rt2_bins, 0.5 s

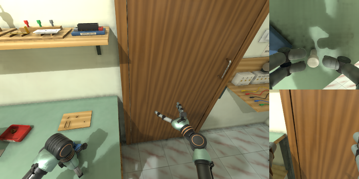R 652 -106 155, 86 50 -7, 50 -86 4, 126, tips 0 -75 146, 12 74 147, -12 74 147. L 316 328 23, 2 3 -100, -59 -81 -4, 24, tips 0 21 130, 12 -20 131, -12 -20 131. Base. Camera 137 14 699, 77 12 -63, 16 -99 0

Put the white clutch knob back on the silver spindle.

0 128 128 128 128 128 128 0 128 128 128 128 128 128 128 128 128 128 128 128 128 128 128 230 128 123 128 128 132 128 128 132 127 128 128 128
